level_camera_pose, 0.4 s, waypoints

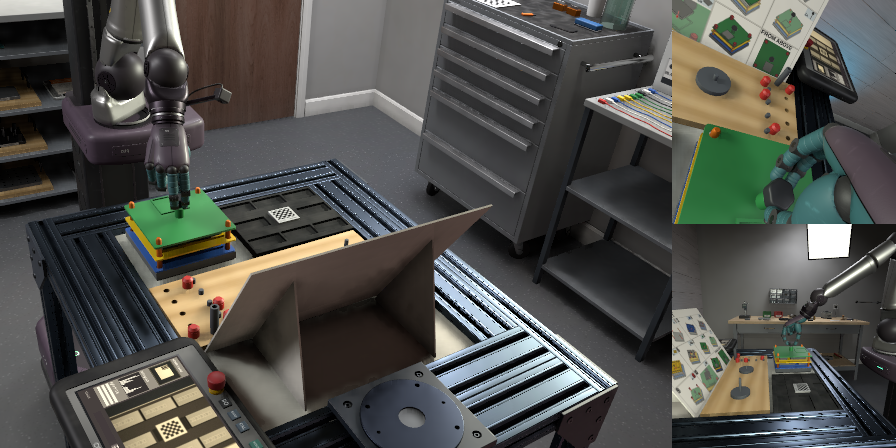R -230 682 1127, 1 100 1, 19 1 -98, 21, tips 14 28 124, 24 64 125, 6 65 125, -10 43 56, -22 42 51. Base. Camera 1643, 5 53 84, 100 -9 0
R443670532501600501519501402021t500500500i500500500m500500500r500500500l500500500 B500500500

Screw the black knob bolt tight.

R443671532500600500470500405007t504514496i499494498m500494498
